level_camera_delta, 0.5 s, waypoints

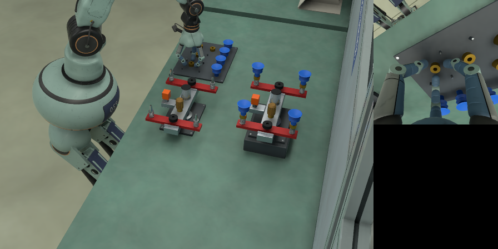R 8 1204 1729, 0 100 0, 96 0 28, 36, tips 0 -26 146, 23 13 146, -23 13 146. Base. Camera 1230, -1 66 75, 100 1 0

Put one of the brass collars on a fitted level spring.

R499501499500500500491t500504500i496498500m504498500
